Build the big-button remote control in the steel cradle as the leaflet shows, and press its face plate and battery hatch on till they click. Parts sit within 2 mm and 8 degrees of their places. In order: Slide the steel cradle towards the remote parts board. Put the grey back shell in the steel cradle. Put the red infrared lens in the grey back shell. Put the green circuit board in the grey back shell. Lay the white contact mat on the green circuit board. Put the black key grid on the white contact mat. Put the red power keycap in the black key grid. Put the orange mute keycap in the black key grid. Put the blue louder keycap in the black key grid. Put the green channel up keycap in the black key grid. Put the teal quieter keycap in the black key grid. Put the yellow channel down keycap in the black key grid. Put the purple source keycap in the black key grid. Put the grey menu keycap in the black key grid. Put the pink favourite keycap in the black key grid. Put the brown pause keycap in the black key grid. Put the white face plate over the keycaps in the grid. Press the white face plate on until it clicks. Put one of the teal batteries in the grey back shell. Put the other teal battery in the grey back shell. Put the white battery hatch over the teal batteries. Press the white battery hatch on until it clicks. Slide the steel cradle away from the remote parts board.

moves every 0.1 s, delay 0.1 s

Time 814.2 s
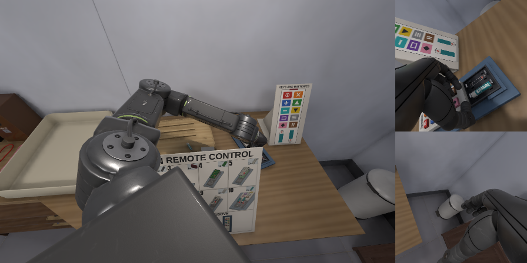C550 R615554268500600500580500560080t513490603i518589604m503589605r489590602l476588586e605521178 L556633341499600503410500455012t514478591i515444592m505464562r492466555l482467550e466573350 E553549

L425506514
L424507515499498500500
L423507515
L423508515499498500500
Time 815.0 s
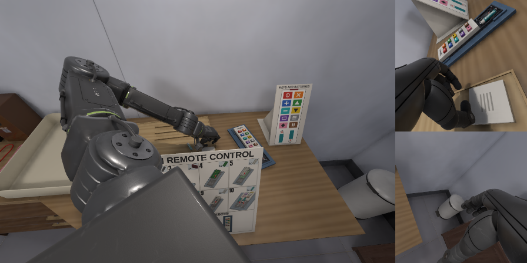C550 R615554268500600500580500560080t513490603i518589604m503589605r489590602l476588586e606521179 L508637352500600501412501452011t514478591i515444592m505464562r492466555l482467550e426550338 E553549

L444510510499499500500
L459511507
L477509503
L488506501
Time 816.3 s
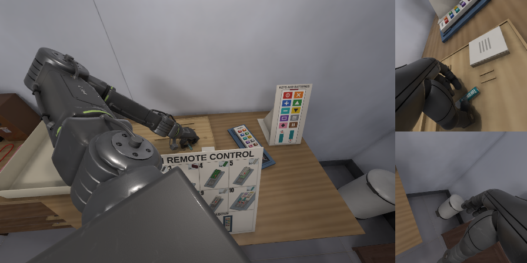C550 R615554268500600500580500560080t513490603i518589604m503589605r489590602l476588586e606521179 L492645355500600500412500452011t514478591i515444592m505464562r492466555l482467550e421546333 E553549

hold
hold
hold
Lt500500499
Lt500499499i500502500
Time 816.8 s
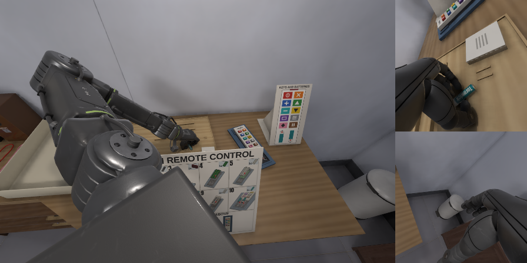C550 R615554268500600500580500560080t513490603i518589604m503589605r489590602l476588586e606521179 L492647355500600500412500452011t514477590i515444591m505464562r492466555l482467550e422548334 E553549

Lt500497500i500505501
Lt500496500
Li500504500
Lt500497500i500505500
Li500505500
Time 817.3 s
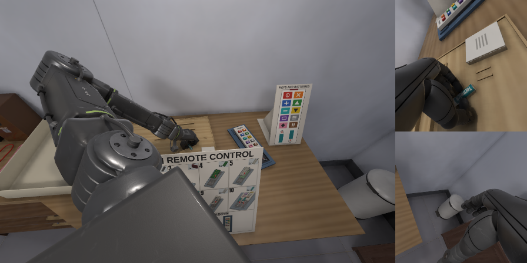C550 R615554268500600500580500560080t513490603i518589604m503589605r489590602l476588586e606521179 L492647355500600500412500452005t514474590i515449591m505464562r492466555l482467550e422548335 E553549

Lt500498500i500505500
Lt500498500i500502500
Lt500500499i500501499
Lt501498498i501503498m500500498r500500498l500500498
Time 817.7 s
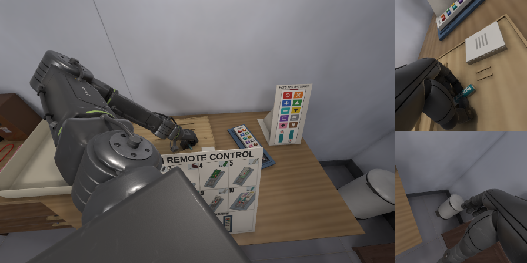C550 R615554268500600500580500560080t513490603i518589604m503589605r489590602l476588586e606521179 L492647355500600500412500452002t514472591i515452592m505464562r492466555l482467550e422548335 E553549

Lm500500497
Lt501496499i501504499r500500497
Lm500500497l500500498
Lt500496499m500500497r500500498
Li500504499r500500498l500500498
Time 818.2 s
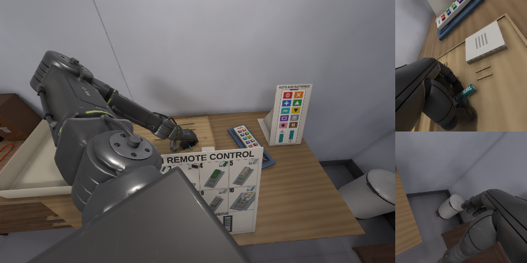C550 R615554268500600500580500560080t513490603i518589604m503589605r489590602l476588586e606521179 L492647355500600500412500452001t515472590i516453591m505464559r492466552l482467547e422548334 E553549

Lm500500497r499500498l500500498
hold
L499499499
L499495499t501496498m500499499r500499499l500499499
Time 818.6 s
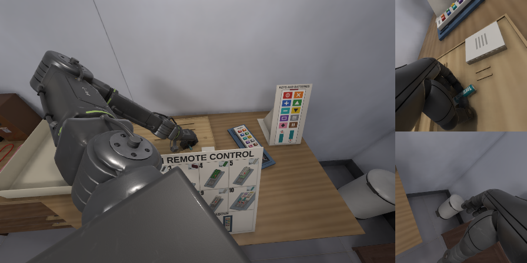C550 R615554268500600500580500560080t513490603i518589604m503589605r489590602l476588586e606521179 L492647355500600500412500452001t514472590i516454591m505464555r491466550l482467545e422548335 E553549

L500490500
L501485500500496500500
L504483501500491500500
L506487502500484500500i501504498r500499499
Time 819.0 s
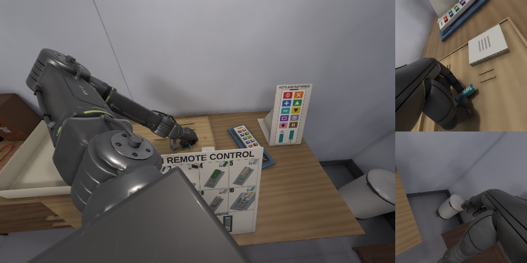C550 R615554268500600500580500560080t513490603i518589604m503589605r489590602l476588586e606521179 L492645355500600500413500451001t515472590i515453592m505463554r492465549l482466544e421547334 E553549

L508492504500480500500
L509496505500477500500
L510498505500475500500
L510498505500475500500
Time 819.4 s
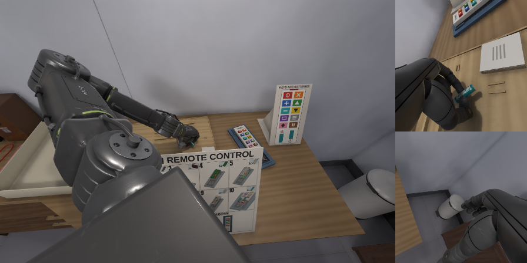C550 R615554268500600500580500560080t513490603i518589604m503589605r489590602l476588586e606521179 L495642357500600499427499431001t515472590i516453592m505463554r492465548l482466544e422548334 E553549

L510499505501474500500
L510499504501475500500
L511499504501475500500
L510500504501475500500
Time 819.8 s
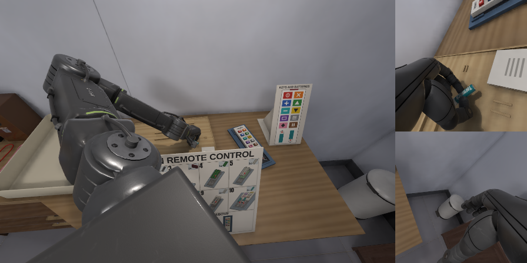C550 R615554268500600500580500560080t513490603i518589604m503589605r489590602l476588586e606521179 L498642358500600500446500416001t515472590i516453592m505463554r492465548l482466544e425551337 E553549

L510501504501475500500
L508507504500479500500
L506512503500484500500
L504514502500490500500
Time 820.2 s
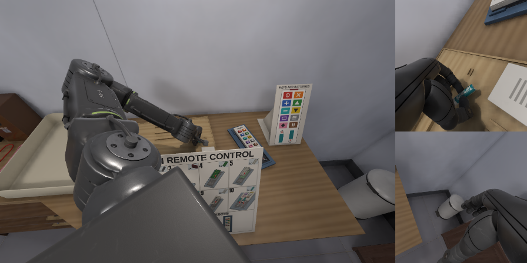C550 R615554268500600500580500560080t513490603i518589604m503589605r489590602l476588586e606521179 L501644360500600500470500404001t515472590i516453592m505463554r492465548l482466544e431556341 E553549

L502513500t500497499
Lt500499500i500501500
L500504499t500501500i500499500
Lt500501500
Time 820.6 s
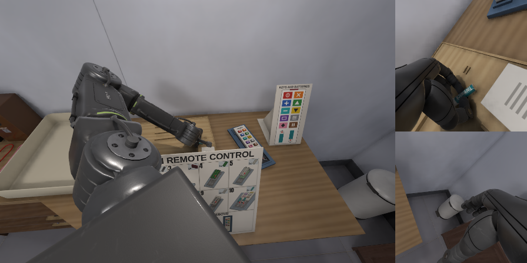C550 R615554268500600500580500560080t513490603i518589604m503589605r489590602l476588586e606521179 L501647360500600500475500403002t515472590i516453592m505463554r492465548l482466544e434559342 E553549

Lt500502500i500498500
Lt500503500i500497500
Lt500506500i499492500m500500501r500500501l500500501
Li499490500m500501504l500501503
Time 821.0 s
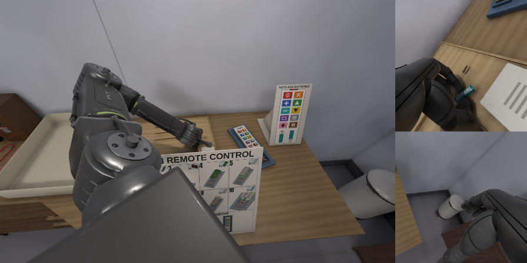C550 R615554268500600500580500560080t513490603i518589604m503589605r489590602l476588586e606521179 L501647361500600500475500403006t515475590i516451591m505463554r492465548l482466544e434559343 E553549

Lt500502500i498490500m500500505r500503503
Lt500499500i498493500m500500505r500501505l500500503
Lm500500504
Ll501500501
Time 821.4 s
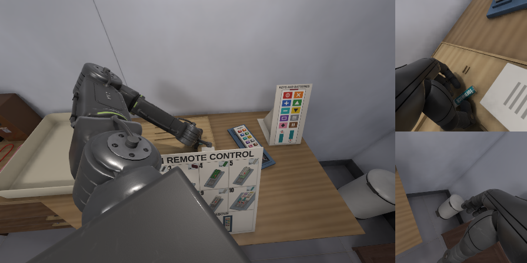C550 R615554268500600500580500560080t513490603i518589604m503589605r489590602l476588586e606521179 L501647361500600500475500403014t514478590i514441591m505463560r492466552l481467547e434559343 E553549

Li499500500m500500502r500500502l500500501
Ll500500501
Li500501501l500500501
Li500502501r500500501
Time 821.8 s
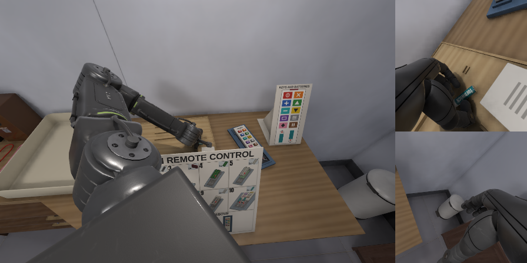C550 R615554268500600500580500560080t513490603i518589604m503589605r489590602l476588586e606521179 L501647361500600500475500403013t515478590i514440591m505463562r492466555l481466549e434559343 E553549

Li500503501
hold
L500498499i500502500
L500490499500501500500i500502500
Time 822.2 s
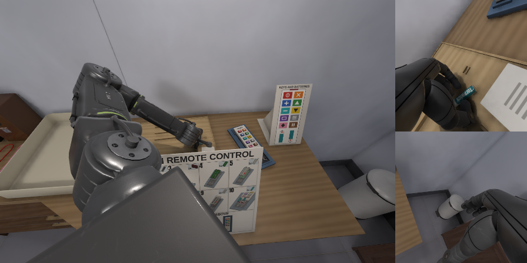C550 R615554268500600500580500560080t513490603i518589604m503589605r489590602l476588586e606521179 L501647361500600500475500403012t515478590i514443592m505463562r492466555l482467549e434559343 E553549

L500483499500507500500
L502482500500519500500
L504485501500531500500
L505491502500540500500
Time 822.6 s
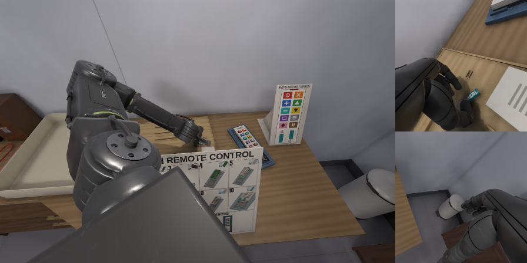C550 R615554268500600500580500560080t513490603i518589604m503589605r489590602l476588586e605521179 L502643361500600500465500406011t515477590i514444592m505463562r492466555l482467549e431557341 E553549

L505494503500545500500i500499500
L504497503500547500500
L504497503500546499500
L504498502500543499500
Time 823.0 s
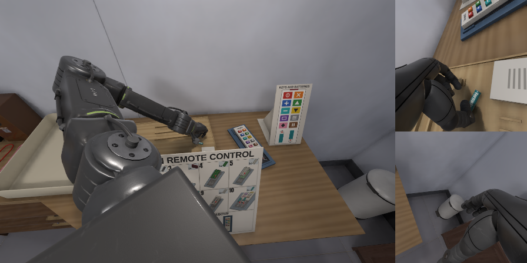C550 R615554268500600500580500560080t513490603i518589604m503589605r489590602l476588586e606521179 L503642361498600499423498437012t515477590i514443592m505463562r492466555l482467549e427552338 E553549

L503497502500540498500
L502497502500538498500
L502497502501536498500
L502498501501535498500
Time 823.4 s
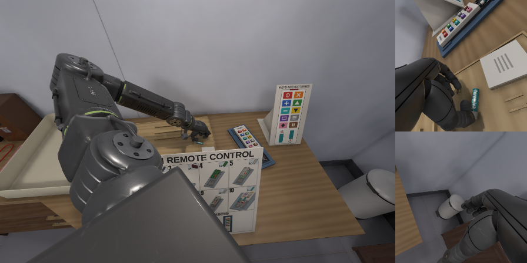C550 R615554268500600500580500560080t513490603i518589604m503589605r489590602l476588586e606521179 L504642362498600499405498469012t515477590i514443592m505463562r492466555l482467549e427551338 E553549

L502498500501538499500
L502498498500542499500
L502497497499546498500
L501497496499547498500
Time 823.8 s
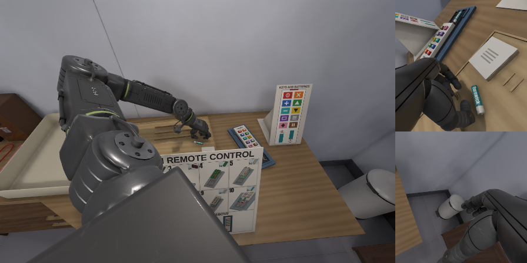C550 R615554268500600500580500560080t513490603i518589604m503589605r489590602l476588586e606521179 L504642362498600501401498515012t515477590i514443592m505463562r492466555l482467549e429553340 E553549

L501497496499547498500
L500498497499547499500
L498499497500547499500e525516513
L498499497500547500500
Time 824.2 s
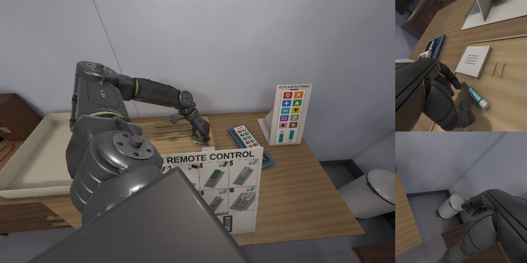C550 R615554268500600500580500560080t513490603i518589604m503589605r489590602l476588586e606521179 L504641362500600500417500556012t515477590i514443592m505463562r492466555l482467549e433557342 E553549

L497499497500548500500
L497499496500548501500
L497500496500547501500
L497500496500547501500e530509510
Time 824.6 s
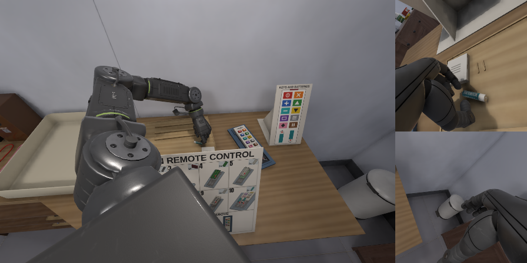C550 R615554268500600500580500560080t513490603i518589604m503589605r489590602l476588586e606521178 L503641361500600500454500589012t515477590i514443592m505463562r492466555l482467549e441562346 E553549

L497500496500545500500e534497513
L497500496500543500500e536484514
L497499498501538501500e536476513
L497499499501532501500e531478510
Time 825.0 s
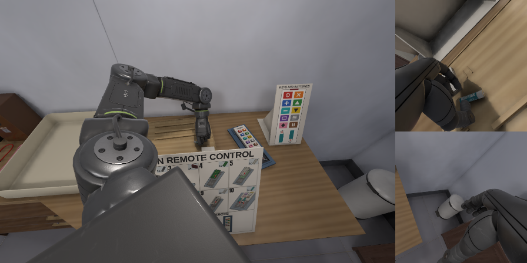C550 R615554268500600500580500560080t513490603i518589604m503589605r489590602l476588586e605521178 L503641359501600499500501600012t515477590i514443592m505463562r492466555l482467549e450562349 E553549

L497498500501522501500e524481507
L497499500501513501500
hold
hold
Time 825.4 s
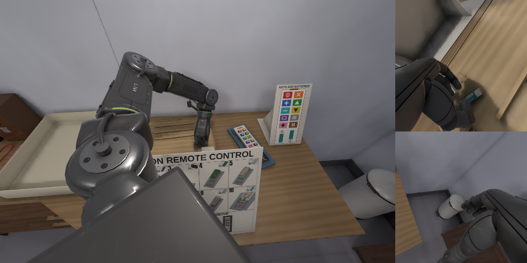C550 R615554268500600500580500560080t513490603i518589604m503589605r489590602l476588586e605521178 L502641360500600500524500597012t515477590i514443592m505463562r492466555l482467549e458556352 E553549

hold
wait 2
L500501497500503500500
L500504496500505500500
L501509495500506500500
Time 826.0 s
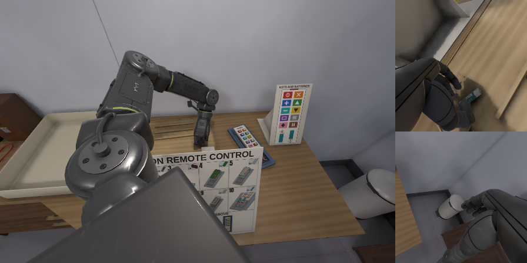C550 R615554268500600500580500560080t513490603i518589604m503589605r489590602l476588586e605521178 L502641360500600500525500597012t515477590i514443592m505463562r492466555l482467549e459555352 E553549

L501512496500505500500
L500514497
L500513498501502500500
L499510499
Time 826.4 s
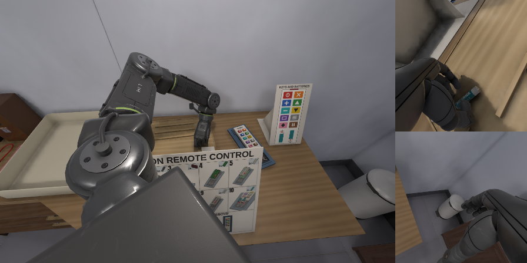C550 R615554268500600500580500560080t513490603i518589604m503589605r489590602l476588586e605521178 L502645359500600500531500595012t515477590i514443592m505463562r492466555l482467549e461557352 E553549

hold
hold
hold
Lt500495500i500505500l501501501
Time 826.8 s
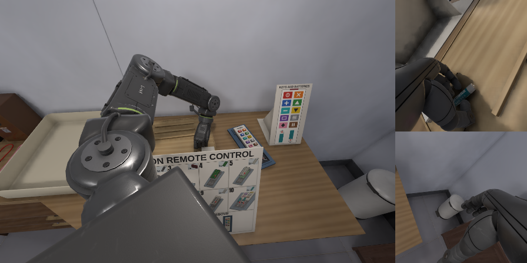C550 R615554268500600500580500560080t513490603i518589604m503589605r489590602l476588586e605521179 L502647359500600500532500595012t515477590i514443591m505463562r492466555l482467549e462558352 E553549

hold
hold
Li500504500
Li500504501
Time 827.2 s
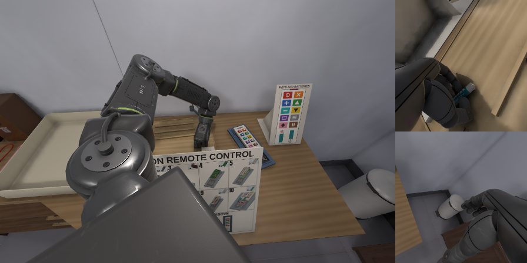C550 R615554268500600500580500560080t513490603i518589604m503589605r489590602l476588586e605521179 L502647359500600500532500595005t515473590i515448591m505463562r492466556l482467550e462558352 E553549

Lt500499500i500504501
Lt500498500i500504501
Lt500499500
Lt500499499i500502499m500500499r500500499l500500499
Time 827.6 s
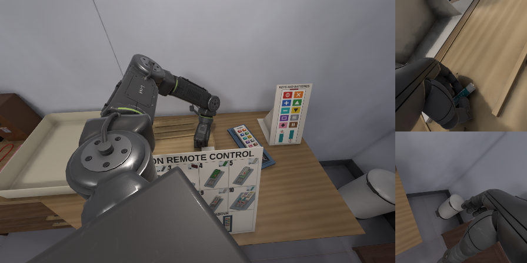C550 R615554268500600500580500560080t513490603i518589604m503589605r489590602l476588586e605521179 L502647359500600500532500595002t514472591i515452592m505463562r492466556l482467550e462558352 E553549

Lt501497498i501503498m500500497r500500497l500500498
hold
Lt501495498i501504498m500500497l501500498
Li500504499m500500497r500500498l501500498
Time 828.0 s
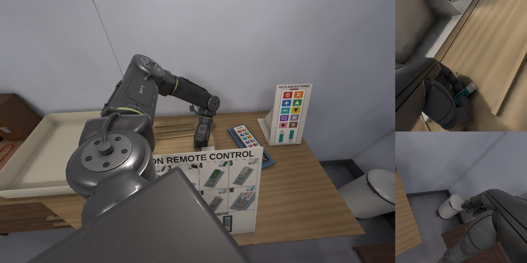C550 R615554268500600500580500560080t513490603i518589604m503589605r489590602l476588586e605521178 L502647359500600500532500595001t515472590i516452591m505463560r492466553l482467548e462558352 E553549

L500497499r500500498
L500493499t500496499m500500497r500500498l500500498
L500487499r500500498l500500498
L500479499500499500500
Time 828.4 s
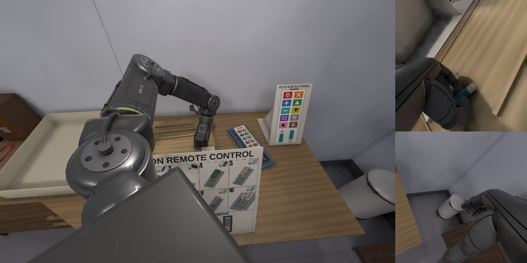C550 R615554268500600500580500560080t513490603i518589604m503589605r489590602l476588586e605521178 L502646359500600500532500595001t515471590i515453592m506463556r492466551l483467546e462558352 E553549

L506475498500494499500m500499498r500499498l500499499e494487500
L514474495500485499500
L523479493500477498500
L528486492500471497500
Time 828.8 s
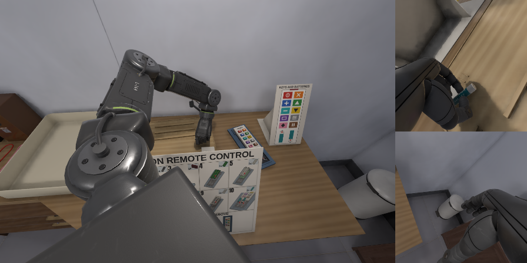C550 R615554268500600500580500560080t513490603i518589604m503589605r489590602l476588586e605521178 L505640358501600501524499597001t515471590i515453592m506462554r492466549l482466545e459555352 E553549

L531493492501469497500
L531496492501468497500r499499499l500499499
L532498491501467497500
L532498491502467496500
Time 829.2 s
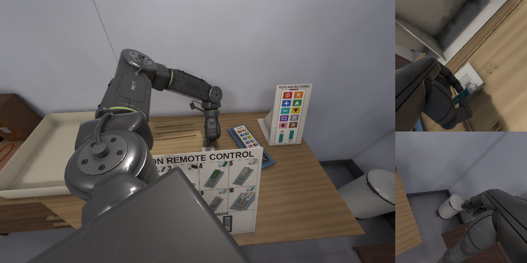C550 R615554268500600500580500560080t513490603i518589604m503589605r489590602l476588586e605521178 L514637356502600502492498600001t515471590i515453592m506462554r492465549l482466544e458554352 E553549

L532498491502467496500
L532498491502467497500
L532498491502467497500
L533498491503466497500
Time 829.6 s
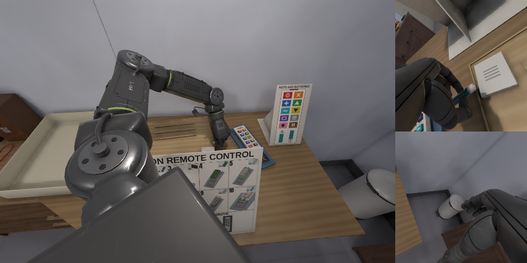C550 R615554268500600500580500560080t513490603i518589604m503589605r489590602l476588586e605521178 L524637354504600506458497591001t515471590i515453592m506462554r491465548l482465544e456554351 E553549

L533498490503467497500
L533498490503467498500
L533498490503467498500
L533498491504467498500e511498502
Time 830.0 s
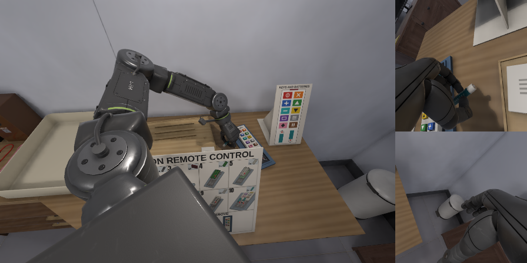C550 R615554268500600500580500560080t513490603i518589604m503589605r489590602l476588586e605521178 L534637351502599510429495570001t515471590i515453592m506462554r491465548l482465544e456554351 E553549

L533498491504467498500e513501502
L533498490504467498500e517502503
Re501502501 L534497490503467498500e521503503
L534497489503467498500
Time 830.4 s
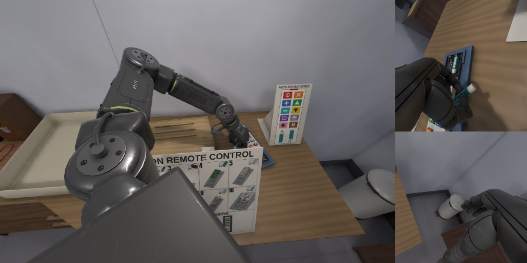C550 R615553268500600500580500560080t513490603i518589604m503589605r489590602l476588586e605521178 L544636349498599514409493541001t515471590i515453592m506462554r491465548l482465544e460553352 E553549

L535497490504467499500
L535498490504467499500
L535497491504467499500
L535497492504466499500
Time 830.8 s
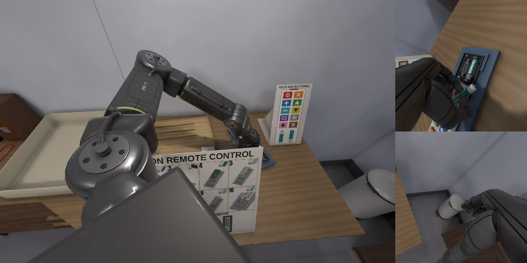C550 R615554268500600500580500560080t513490603i518589604m503589605r489590602l476588586e605522179 L554636346493598516401491508001t515471590i515453592m506462554r491465548l482465544e468555353 E553549

L535498492504467500500
L534500492504467500500
L531503492504471501500e548513492
L524508494503477501500e540511492
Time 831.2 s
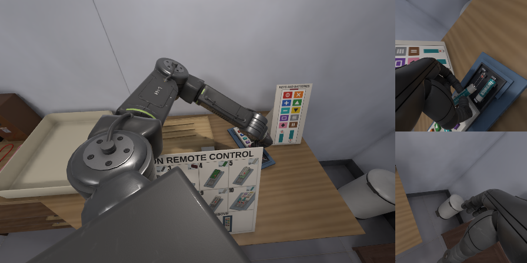C550 R615554268500600500580500560080t513490603i518589604m503589605r489590602l476588586e605522179 L564636344487598515404491473001t515471590i515453592m506462554r491465548l482465544e479560352 E553549

L516510495502484501500
hold
hold
hold
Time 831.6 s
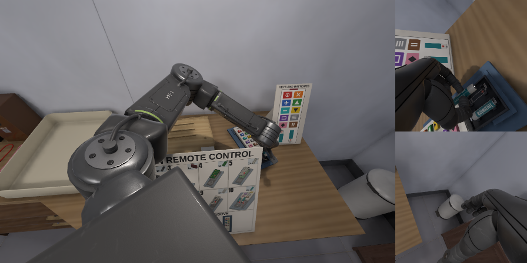C550 R615554268500600500580500560080t513490603i518589604m503589605r489590602l476588586e605522179 L569638343483597514411491456001t515471590i515453592m506462554r491465548l482465544e490563350 E553549

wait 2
L499503500500501499500
L498506500
L498510500
L498512499
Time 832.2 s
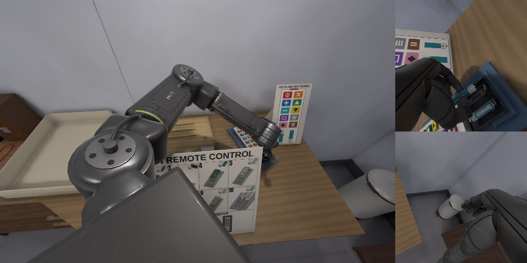C550 R615554268500600500580500560080t513490603i518589604m503589605r489590602l476588586e605522179 L569640343484598514410491457001t515471590i515453592m506462554r491465548l482465544e490564350 E553549

L499511498500501500500
L500508497
L500505497499501499500
L500503498498500499500
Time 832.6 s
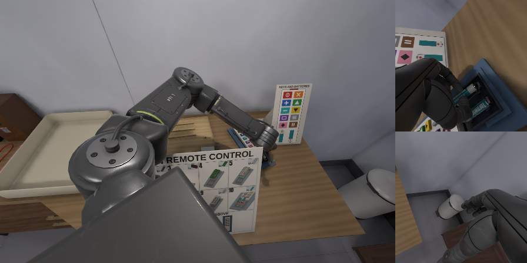C550 R615554268500600500580500560080t513490603i518589604m503589605r489590602l476588586e605522179 L569643343484598515410491457001t515471590i515453592m506462554r491465548l482465544e490566350 E553549

L500501499496500498500
L499500500494500497500
L499500500493500497500
L499500500492500496500
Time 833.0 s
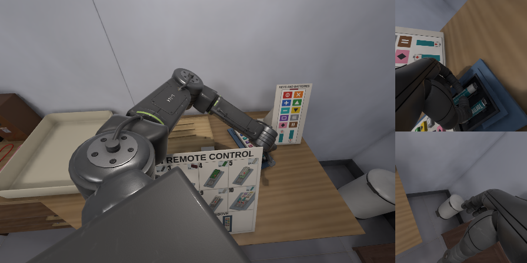C550 R615554268500600500580500560080t513490603i518589604m503589605r489590602l476588586e605522179 L569644342485598511410491458001t515471590i515453592m506462554r491465548l482465544e489566350 E553549

L499500500492500496500
L499500500492500497500
L499500500494500498500
L499500500496500498500t501497499i501503498
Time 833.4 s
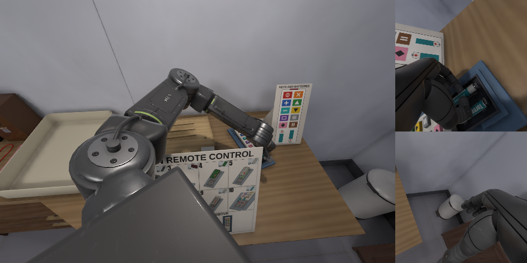C550 R615554268500600500580500560080t513490603i518589604m503589605r489590602l476588586e605522179 L570644342489599503409491459001t515471590i515453592m506462554r491465548l482465544e487566350 E553549

L499501500t500499500i500501500
Lt500501500i500499500
Lt500501500i500498500
Lt500502499i500497500
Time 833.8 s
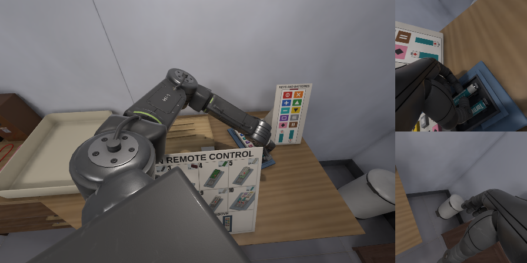C550 R615554268500600500580500560080t513490603i518589604m503589605r489590602l476588586e605522179 L570644342491600499409491459002t515472591i515453592m506462554r491465548l482465544e486567350 E553549

Lt500502499i499497500
Lt500506501i499492501m500500501r500500501l500500501
Lt500503500i499491501m500501504
Li499491501m500501506r501503503l501502503
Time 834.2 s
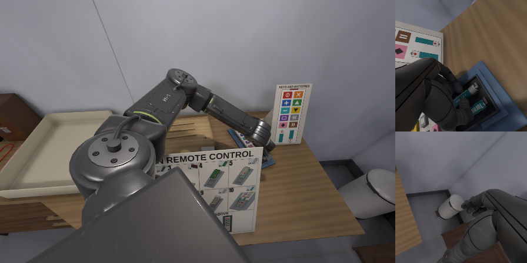C550 R615554268500600500580500560080t513490603i518589604m503589605r489590602l476588586e605522179 L570644342491600499409491459006t514475590i515450590m506462554r491465548l482465544e486567350 E553549

Lt500502501i498491502m500501506r500501505l501502503
Lm500500504l500501502
L501498500t500503502i498491502m500500503l500500502
L500493500t500504502r500500502
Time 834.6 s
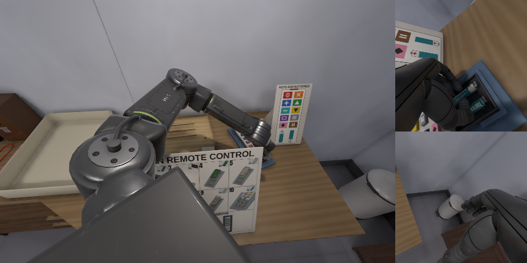C550 R615554268500600500580500560080t513490603i518589604m503589605r489590602l476588586e606522179 L570644342490600499409491459007t514475589i515447590m506463561r492466553l482467547e486567351 E553549

L500484500500500497500i498490502
L500474500500500495500t500504502i498490503l500500501e490487504
L499468499500500493500t500499500i500502500r500500501l500500502
L498468499501500493500i501506499
